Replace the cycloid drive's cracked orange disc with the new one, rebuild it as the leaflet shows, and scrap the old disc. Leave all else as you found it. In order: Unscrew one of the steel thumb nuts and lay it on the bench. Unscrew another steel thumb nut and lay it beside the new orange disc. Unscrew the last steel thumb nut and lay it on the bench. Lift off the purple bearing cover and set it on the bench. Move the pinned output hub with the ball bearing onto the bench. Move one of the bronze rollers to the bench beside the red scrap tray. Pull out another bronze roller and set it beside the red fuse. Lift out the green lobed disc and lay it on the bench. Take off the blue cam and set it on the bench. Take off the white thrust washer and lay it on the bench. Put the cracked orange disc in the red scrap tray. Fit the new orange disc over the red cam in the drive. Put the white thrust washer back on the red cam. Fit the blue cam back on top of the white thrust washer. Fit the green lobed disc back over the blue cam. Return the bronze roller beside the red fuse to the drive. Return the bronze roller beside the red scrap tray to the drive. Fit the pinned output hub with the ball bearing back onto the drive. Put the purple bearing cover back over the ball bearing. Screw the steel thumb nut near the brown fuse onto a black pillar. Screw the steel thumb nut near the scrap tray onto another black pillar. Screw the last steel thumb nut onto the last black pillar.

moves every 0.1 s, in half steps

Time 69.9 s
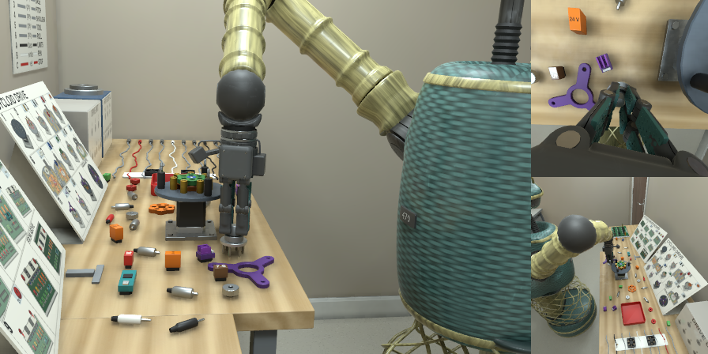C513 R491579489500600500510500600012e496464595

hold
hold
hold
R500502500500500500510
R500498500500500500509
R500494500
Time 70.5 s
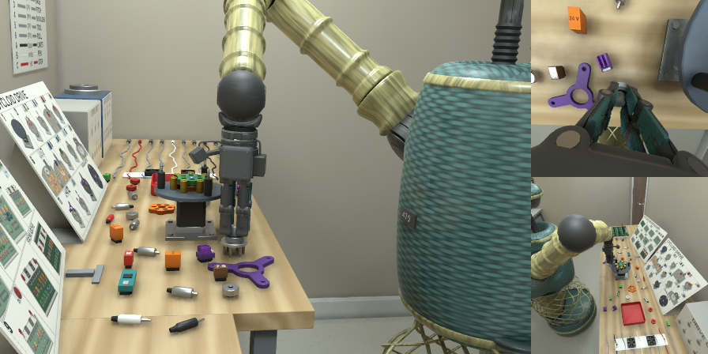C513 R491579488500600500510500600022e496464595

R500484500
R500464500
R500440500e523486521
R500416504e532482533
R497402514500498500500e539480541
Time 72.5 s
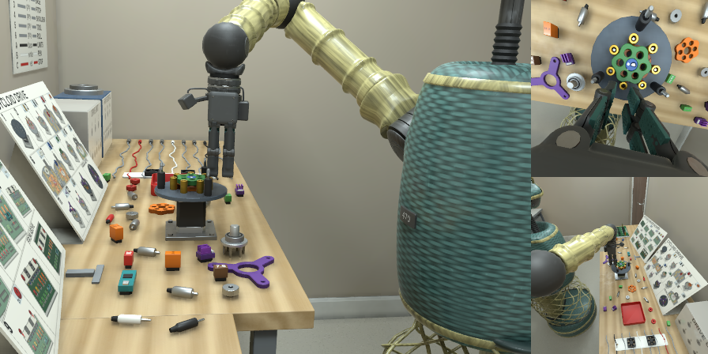C513 R481559516500600500494500600021e511473629

R500498500
hold
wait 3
R502502499
R502506499
R502508499
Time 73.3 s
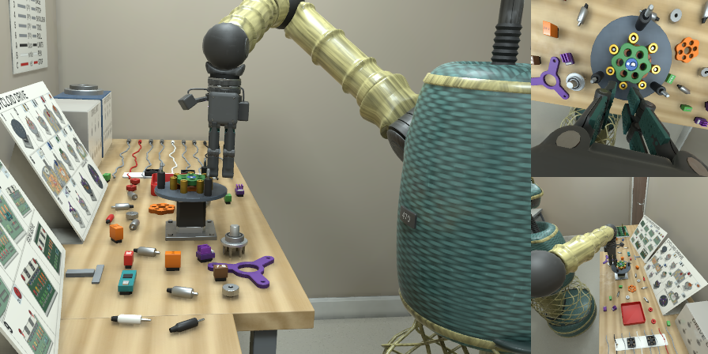C513 R481559516500600500494500600021e511473629

R500508500
R500508500
R500510500
R502510499
R502510499
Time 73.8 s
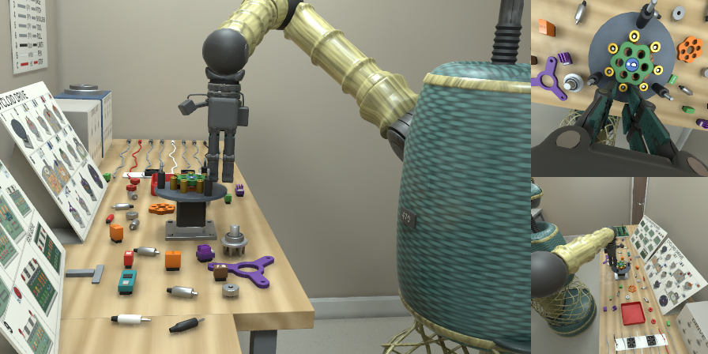C513 R482562516500600500494500600021e510474629

R500508500
R500506500
hold
hold
R499500498
hold
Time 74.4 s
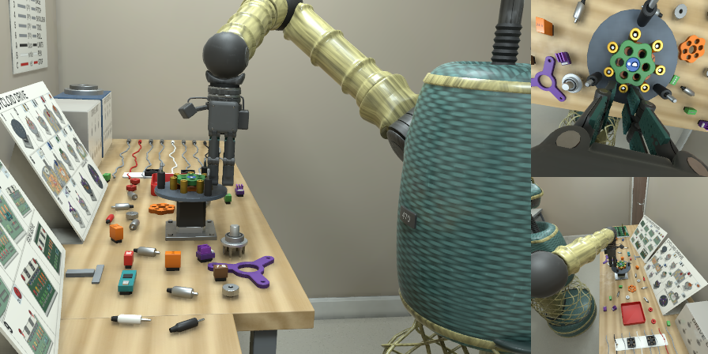C513 R482563516500600500494500600021e510474629

hold
R502500499500500500489
hold
hold
hold
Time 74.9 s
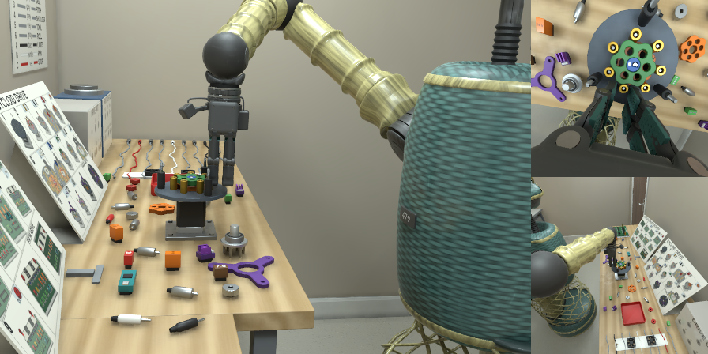C513 R482563516500600500494500600021e510474629

hold
hold
hold
hold
R500498500500500500496
hold
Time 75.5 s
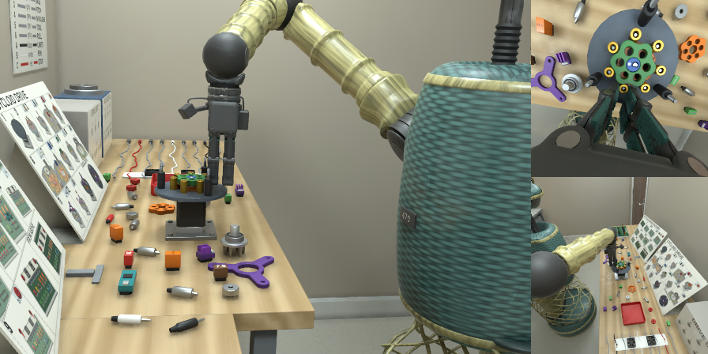C513 R482563516500600500494500600013e510474629

hold
hold
R500496500
R500488500
R500476500
R500466500
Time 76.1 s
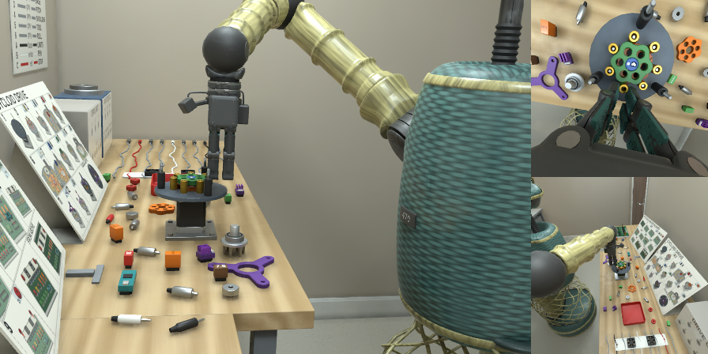C513 R482559516500600500494500600013e511473629

R502454499e512492504
R500442500e514488503
R498440501502502499500e515486505
R494446507502508499500e517488506
R482466522500520500500e521496516
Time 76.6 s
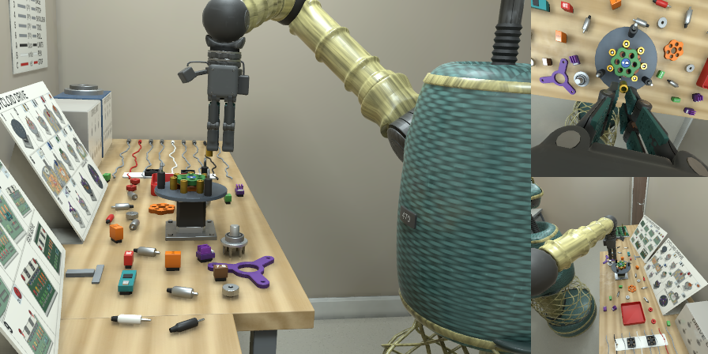C513 R480545517500600500498500600013e515471630

R467486542500536500500
R451498563500556500500
R437502577500570500500
R432514585500576500500e527524543
R427528589501580502500e521528539
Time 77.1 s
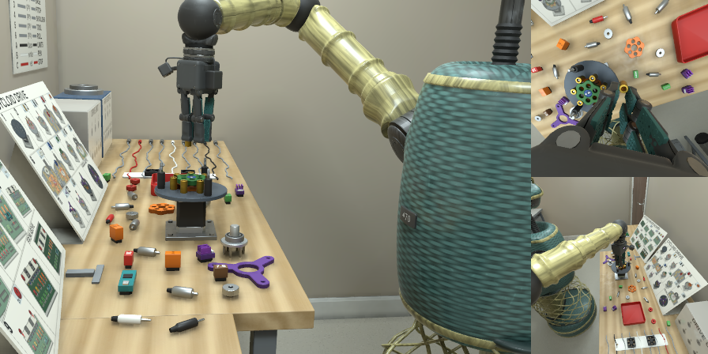C513 R465547536501600499554500584013e522474640

R425552590501582502500e515530535
R427570589501582502500e509532531
R429590589503580501500e501534525
R432602585501576502500e495536521
R442604573501566502500e488536513
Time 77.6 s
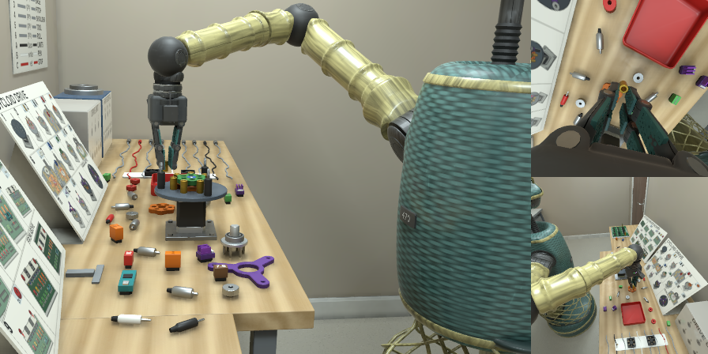C513 R446569560501600499596499526013e524484648

R456592555501550502500e486532509
R473574531501532502500e486522503
R486554514501516502500e489514500
R497530503e493508498
R500514500e496504500
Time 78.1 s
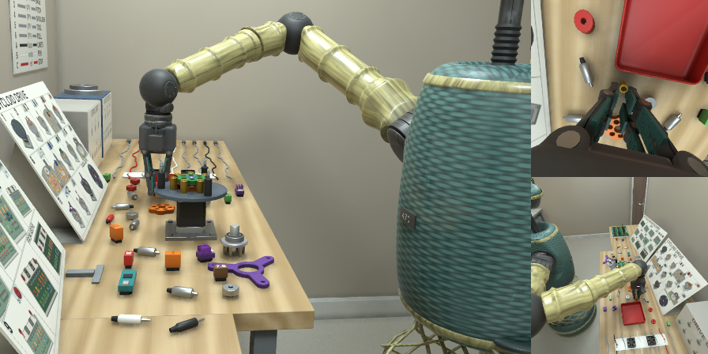C513 R441584567500600500600500506013e521489649

R502506499e497502499
R501506497e497502499
R499506498e497502499
R500506500e497502499
Re498504501
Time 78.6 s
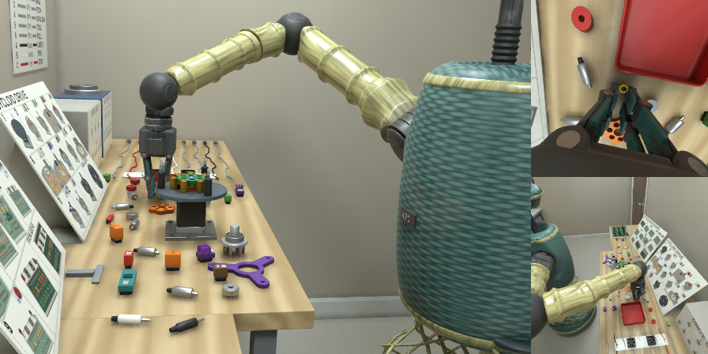C513 R441586567500600500600500506013e520490649

hold
hold
hold
R501500497500500500510
R501500497500500500508
hold
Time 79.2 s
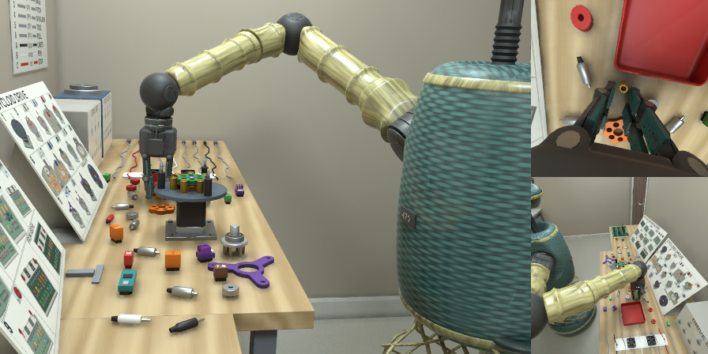C513 R441586566500600500600500506021e520490649

R500498500
R500494500
R500490500
R500474496500504500500
R503448490500510500500
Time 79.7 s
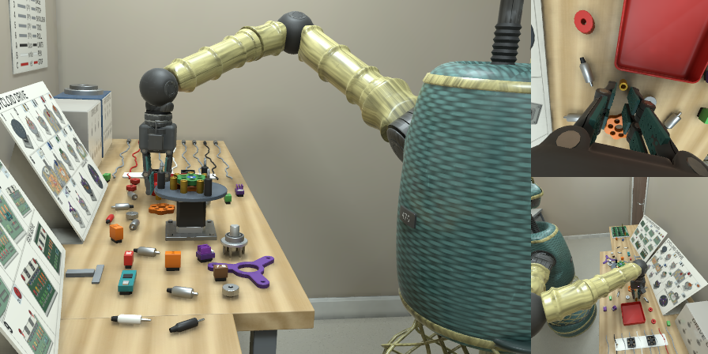C513 R441582566500600500600500504021e521489649

R510422475500532500500
R517400453500566500500e514438469
R521396437500588500500e513424455
R523402430500598500500e512412442
R523416430500600500500e514410435
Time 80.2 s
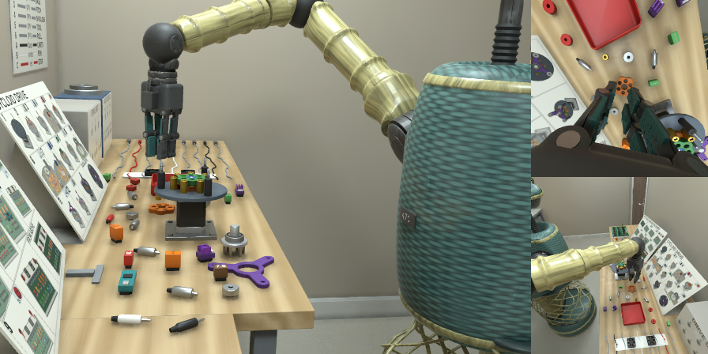C513 R446557552499600500579501438021e525472640

R523438430497600499500e512416429
R523458430497600499500e512418425
R523476430497600499500e511422417
R525490429498602501500e513424410
R525498429498602501500e515426403
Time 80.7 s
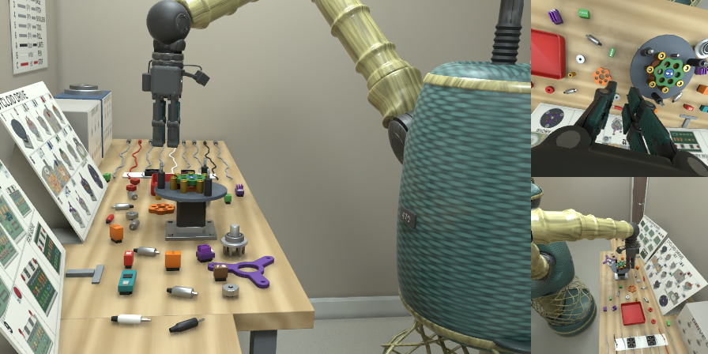C513 R452549533500600500495500400021e528449618

R523500430497602499500e516430396
R516508445497578499500e511450417
R511518466500548500500e501474446
R506530487500522500500e492492473
R501540497
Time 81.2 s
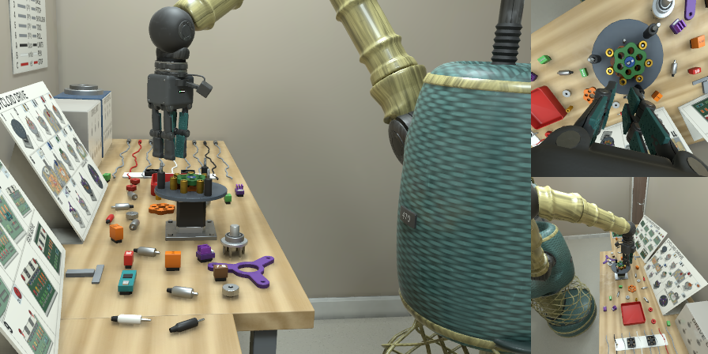C513 R455554523500600501447501415021e530438598

R500536500
R499522498498500501500
R500510500
hold
hold
hold
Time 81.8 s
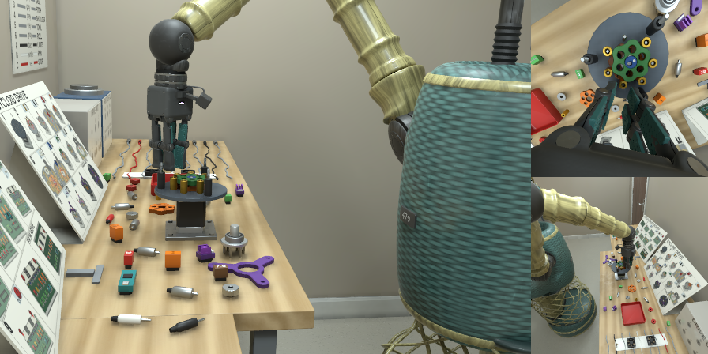C513 R455558523500600500447500415021e527439597

hold
R502500499
R502502499
R502504499
R499506498
R499508498
R500510500
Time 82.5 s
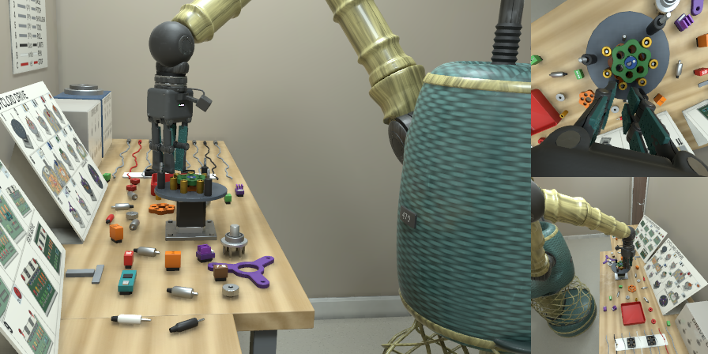C513 R455560523500600500447500415021e527439597

R500510500
R500508500
R500508500
R502510499
R501508497
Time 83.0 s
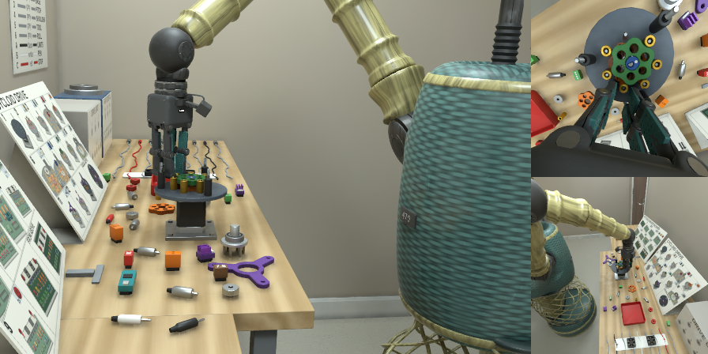C513 R455563523500600500447500415021e525439596

R499504498
hold
hold
R500498500500500500489
hold
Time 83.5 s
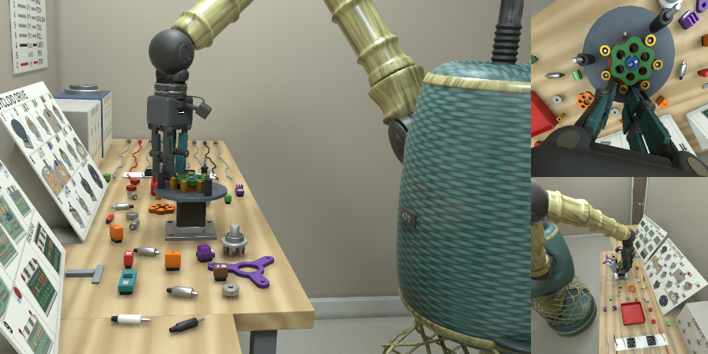C513 R455563523500600500447500415016e525439596

hold
hold
hold
R502500499500500500496
hold
hold
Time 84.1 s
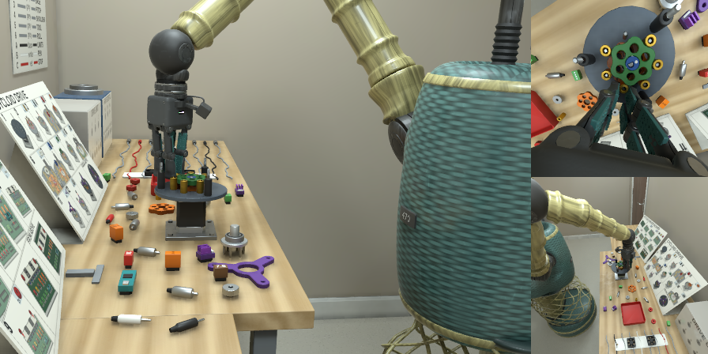C513 R455563523500600500447500415013e525439596

R500496500e498504505
R500490500e501502508
R500480500e507498506
R501470497e513496506
R501460497e517494506
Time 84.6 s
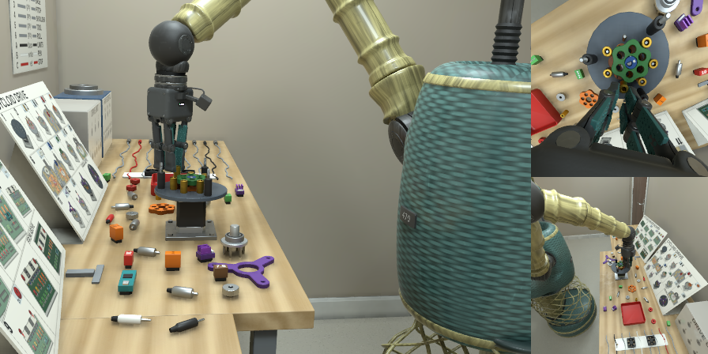C513 R455558523500600500447500415013e527439597

R500452500e520492507
R499442498e522490509
R497436493500498500500e521490505
R489448476502492499500e504496492
R478468459502486499500
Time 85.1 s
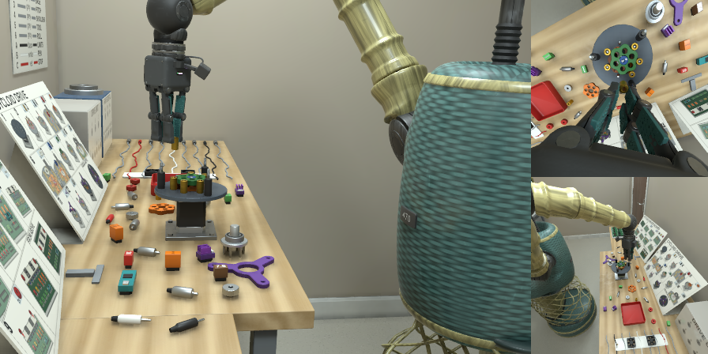C513 R453544520500600500450500413013e531437598

R467494440500480500500
R457512424500474500500
R450532412500468500500e424528439
R448550406498468501500e414538436
R448572408498468501500e412546431
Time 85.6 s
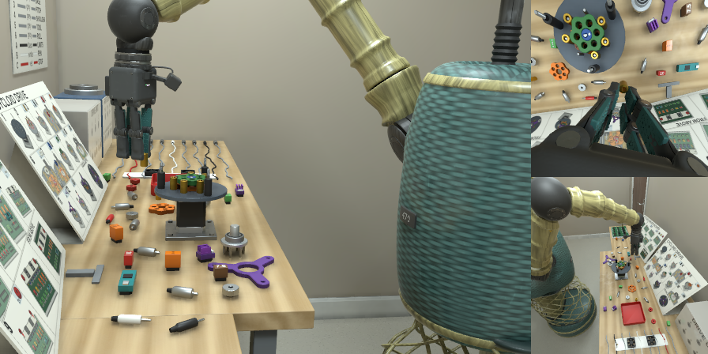C513 R441551498501600501475501403013e514442583

R452588411498468501500e415554427
R458598422499472503500e423558433
R465600436499478503500e431556442
R477592462499486503500
R488580479498492501500
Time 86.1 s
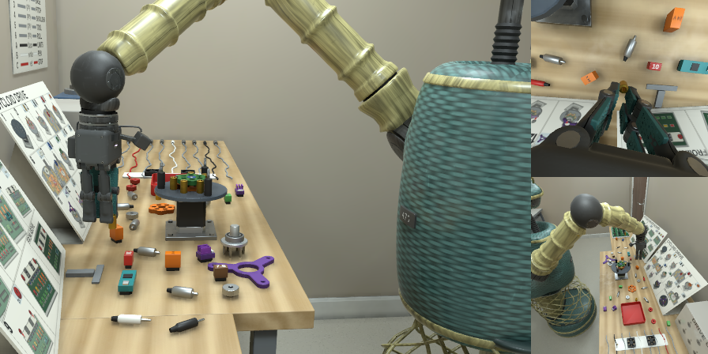C513 R432574482501600501494501400013e495457566

R495562491
R497544499
R501524502
R502510499
R502506499e497506503
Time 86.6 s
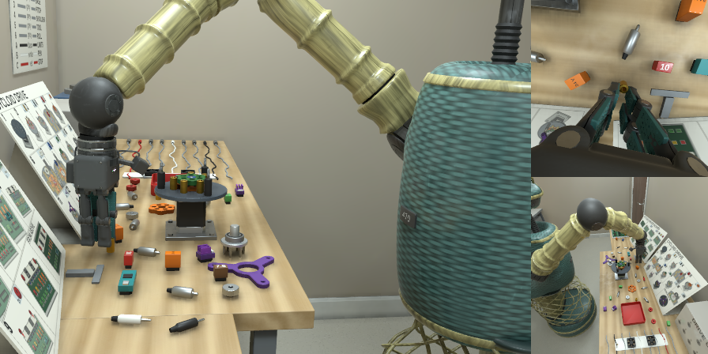C513 R431585481500600500496500400013e491461562

R502508499e495506504
R500508500
R500506500
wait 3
R500502500
R500504500
R500500500
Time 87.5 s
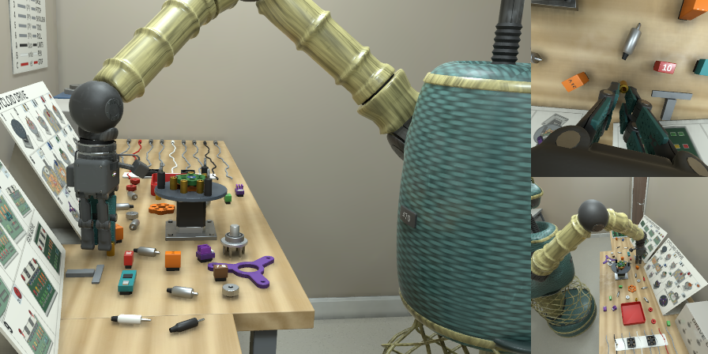C513 R431586481501600500496500400013e490462562

hold
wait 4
R502500499500500500510
R502500499500500500508
hold
hold
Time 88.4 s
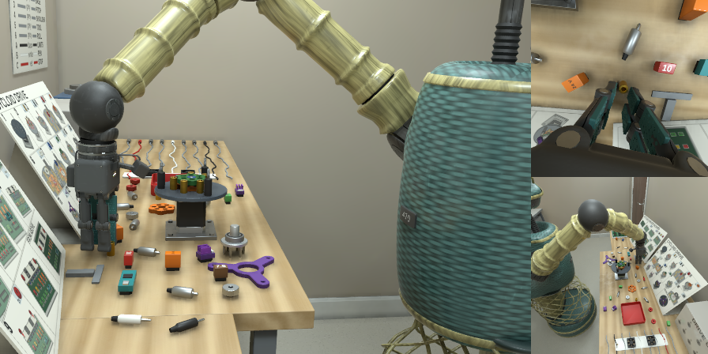C513 R431586481500600500496500400021e490462562

R500498500
R500494500
R500490500
R500482500
R500472500
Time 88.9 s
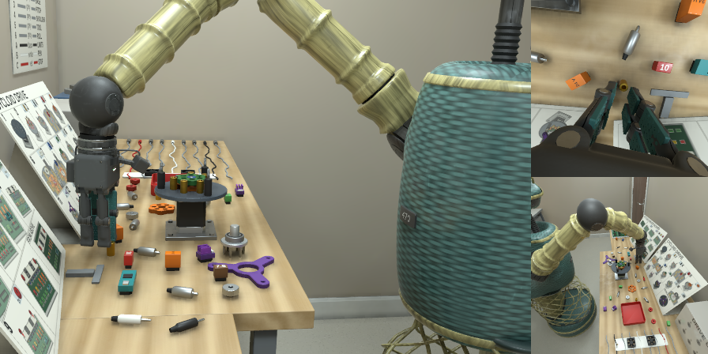C513 R431584481501600500496500400021e491461563

R500472500
R500480500
hold
hold
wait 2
R501494497500500500540
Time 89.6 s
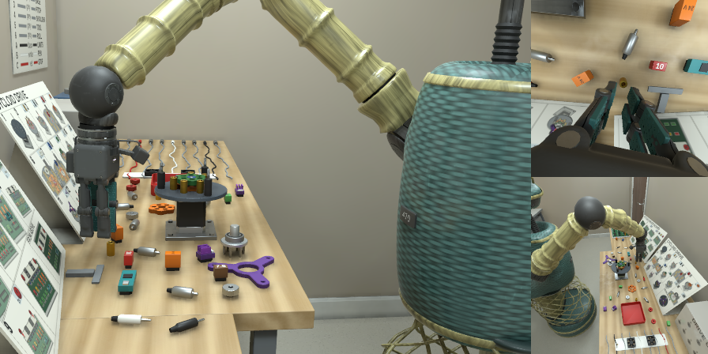C513 R431580481500600500496500400021e492459564

R502484499500498500540
R506462504501496502540
R511438511501490502540e523480532
R526414524500474500521
R541402542499456498500
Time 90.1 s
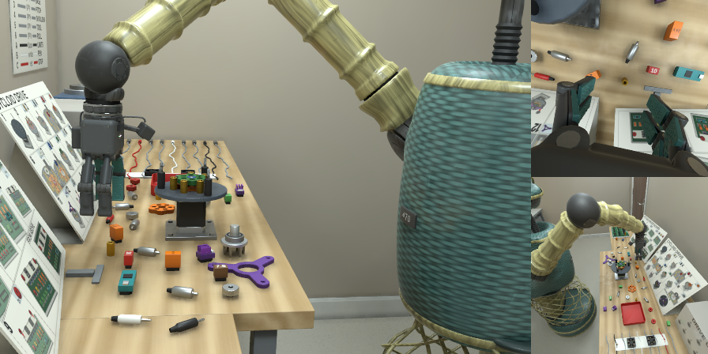C513 R434567484500600500506500400084e497455571

R559402561500440500500e548476606
R572414571502428499500e548490621
R576442578502422499500e544508622
R577470580502420499500e539522620
R576488578504420499500e533534616
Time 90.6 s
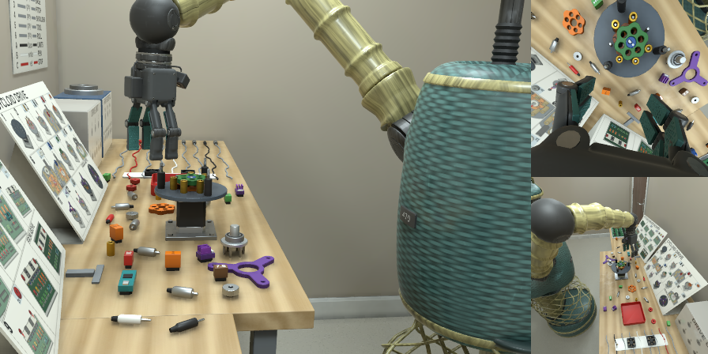C513 R452548503499600499566500425084e510453602

R574496573504424499500e529540606
R564504562503434497500
R549508550501448497500
R530524529501468497500
R516540513502484499500
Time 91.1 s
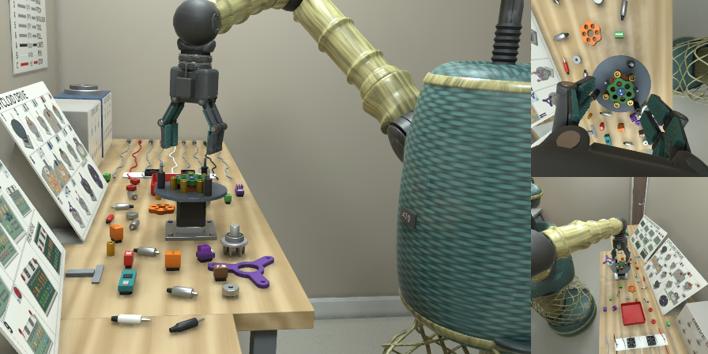C513 R467550517499600499595500469084e517462624

R506550504
R500546500e480516499
R500532500
R500518500
R501506497
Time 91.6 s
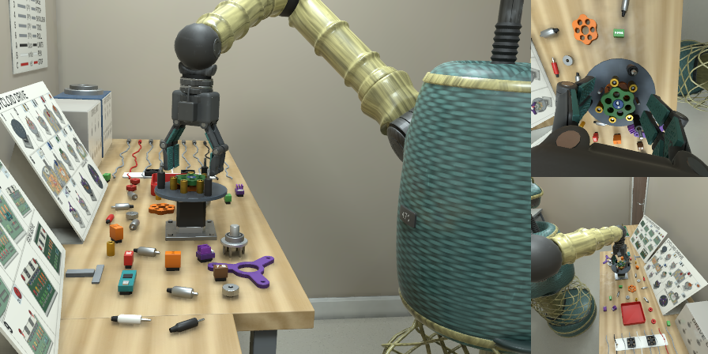C513 R468560518500600500596500472084e513465624

hold
hold
hold
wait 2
R502502499
R502506499
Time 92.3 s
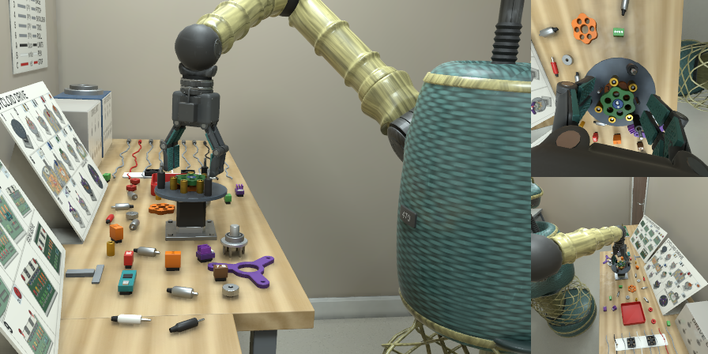C513 R468560518500600500596500472084e513465623

R501508497
R499510498
R500510500
R500508500
R502504499
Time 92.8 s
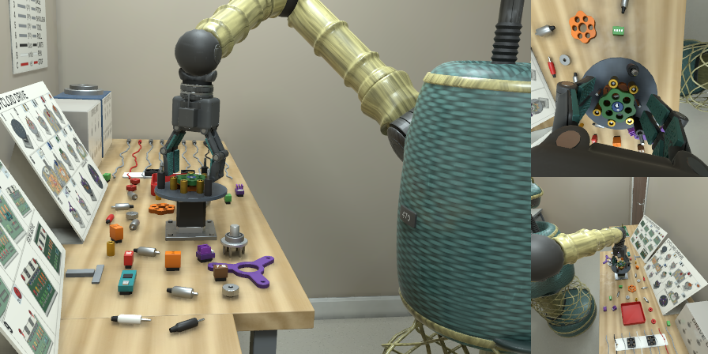C513 R468563518500600500596500472084e512466623

hold
hold
R500500500
R500500500499498498471
hold
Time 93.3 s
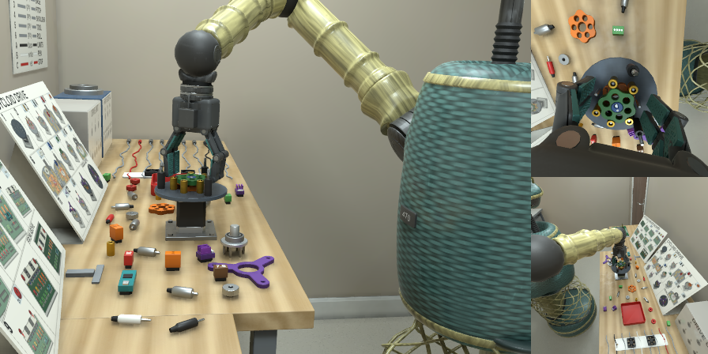C513 R468563518500600500596500472084e512466623

R500500500500500500500
hold
hold
hold
R499500498500500500493
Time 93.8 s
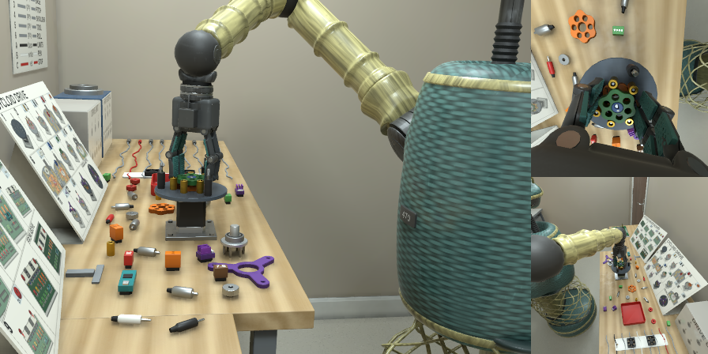C513 R468563518500600500596500472060e512466623

hold
R502500499500500500504
hold
hold
R499500498
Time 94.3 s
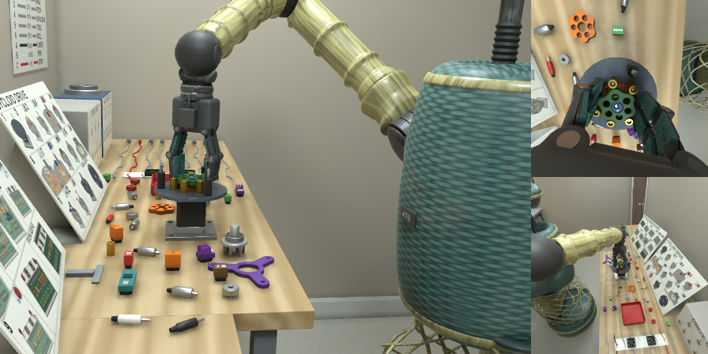C513 R468563518500600500596500472060e512466623

hold
hold
hold
R500492500
R500480500
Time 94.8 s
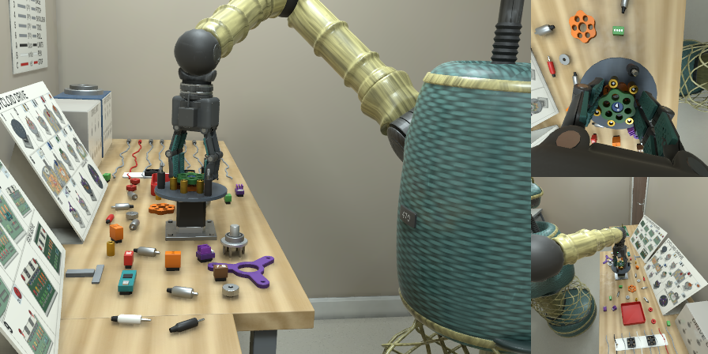C513 R468562518500600500596500472060e512466623

R502460499
R501442497e517488504
R502442493e513488500
R501458485e506484487
R500478461e491480465
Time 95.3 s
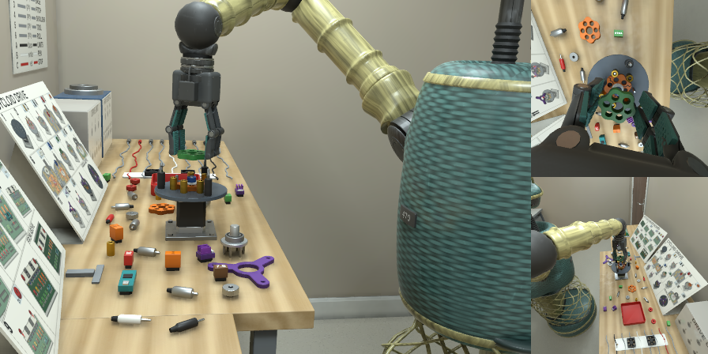C513 R468550515500600499596500472060e516462623

R504492437e479478444
R506500414e469472422
R506500397e466472408
R505498389e464474398
R507500386e466480397
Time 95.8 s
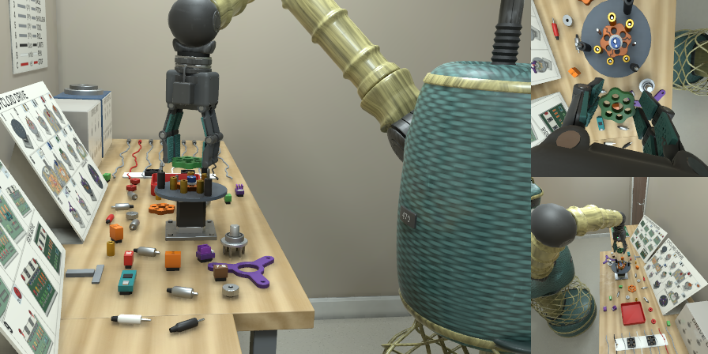C513 R469549493500600501596500472060e508455601

R507500386e468482397
R507500386e471486395
R507500386e476492396
R507500386e480496396
R505502387e482500396
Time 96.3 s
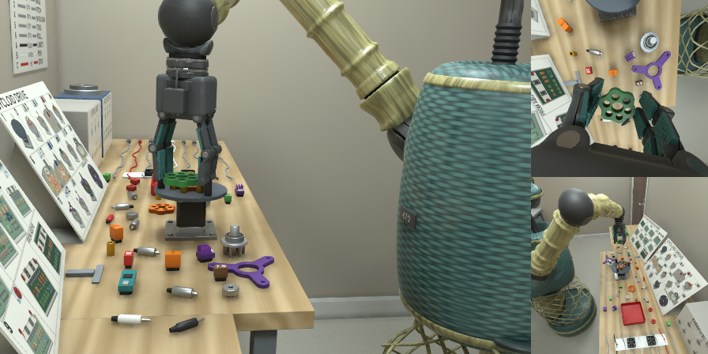C513 R471549459500600501596500472060e500452572

R505504387e482504396
R507514386e483510393
R507528386e483518393
R505552387e481530387
R505572387498502501500e480540384
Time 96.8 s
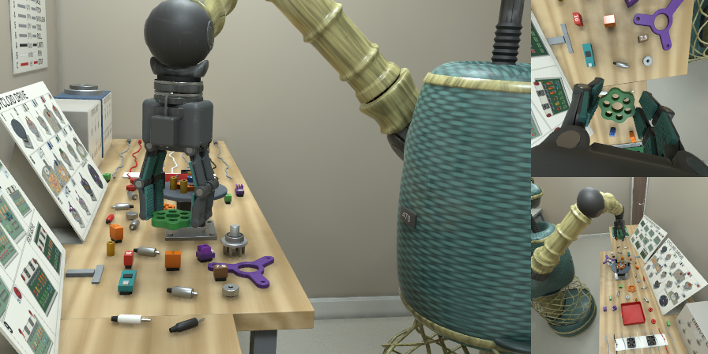C513 R472558429501600501596500472060e496456542

R505590387e479550382
R504600392e482558383
R503600407e484562399
R500590427
R500570453
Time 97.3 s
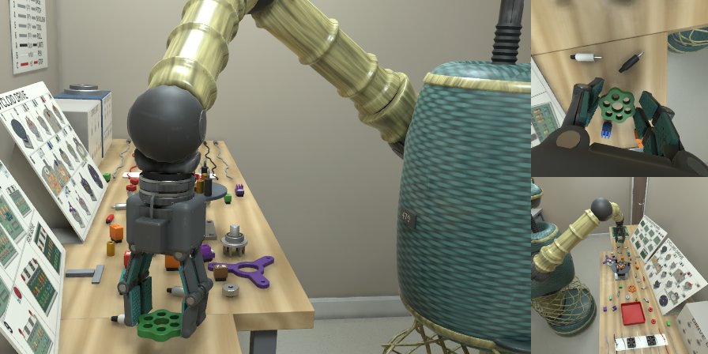C513 R473581405501600501596500471060e491471513

R500550477
R500528494
R500514500
R500506500
R500506500
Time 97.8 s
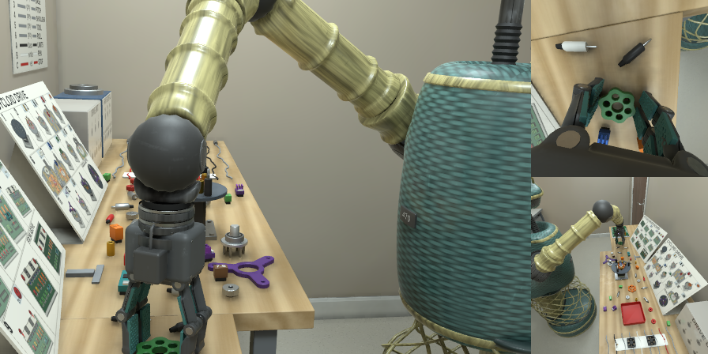C513 R474588402500600500596500471060e490475508

R500506500
R500508500
hold
hold
R500500500500500500510
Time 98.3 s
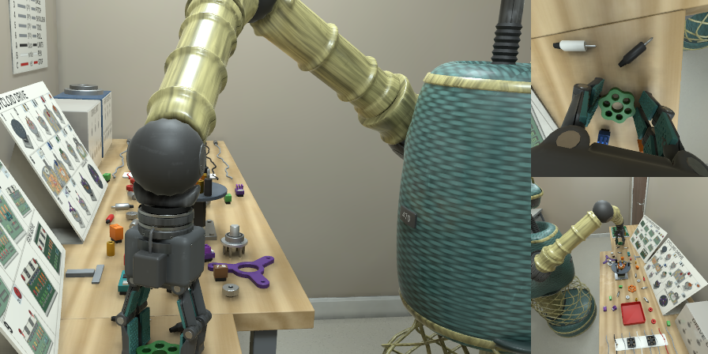C513 R473590402500600500596500471060e490475508

R500498500500500500509
R500492500
R500484500e500496506
R500468500e502490510
R500456500e507482512
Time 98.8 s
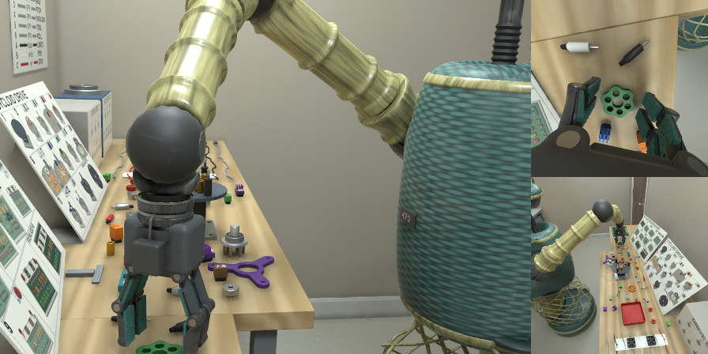C513 R473585402500600500596500471070e490474509

R501460502e508482510
R502476499e504490505
R500490500e501498502
hold
hold
hold
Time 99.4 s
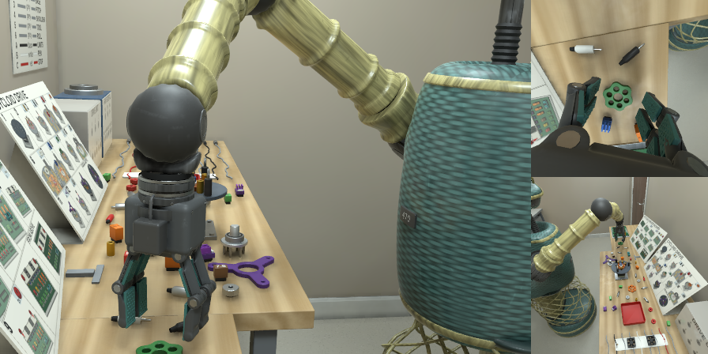C513 R473580402500600500596500471070e491472511

R500494504500500500460
R500484513502500499460
R499462532504500499464
R498438556506500500500
R497412582508500499500e511450575
